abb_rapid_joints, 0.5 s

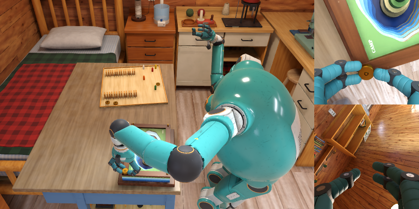R joints 45 24 67 114 -56 83 96, 381 -382 1189, 40 73 56, -88 12 47, 20, tips 0 -20 145, 12 18 147, -12 18 147. L joints 83 115 -70 120 -77 74 -153, 371 438 903, -1 0 -100, -100 0 1, 17, tips 0 19 130, 12 -16 131, -12 -15 131. Torso joints 415. Base. Camera -21 974 1765, 34 -71 -62, -90 -43 0
T_ROB_R: MoveAbsJ [44.6,23.7,66.6,114.4,-56.2,83.4,96.3], vmax, fine, tool0;
T_ROB_R: g_MoveTo 20.5;
T_ROB_R: Set_thumb [0.0,-19.5,145.0];
T_ROB_R: Set_index [11.5,18.1,146.6];
T_ROB_R: Set_middle [-11.5,17.9,146.6];
T_ROB_L: MoveAbsJ [83.4,114.5,-70.2,120.3,-76.6,73.9,-153.1], vmax, fine, tool0;
T_ROB_L: g_MoveTo 17.4;
T_ROB_L: Set_thumb [0.0,19.1,129.9];
T_ROB_L: Set_index [11.5,-15.5,131.0];
T_ROB_L: Set_middle [-11.5,-15.2,130.9];
Set_torso [415.0];
Set_base [0.0,0.0,0.0];

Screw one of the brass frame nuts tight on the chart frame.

T_ROB_R: g_MoveTo 20.7;
T_ROB_R: Set_index [11.5,18.2,146.5];
T_ROB_R: Set_middle [-11.5,18.4,146.5];
T_ROB_L: MoveAbsJ [80.6,114.4,-67.2,120.0,-76.1,74.2,-113.6], vmax, fine, tool0;
T_ROB_L: g_MoveTo 31.2;
T_ROB_L: Set_thumb [0.0,25.1,129.9];
T_ROB_L: Set_index [11.5,-23.1,130.6];
T_ROB_L: Set_middle [-11.5,-23.1,130.7];
Set_base [0.1,-0.2,0.0];
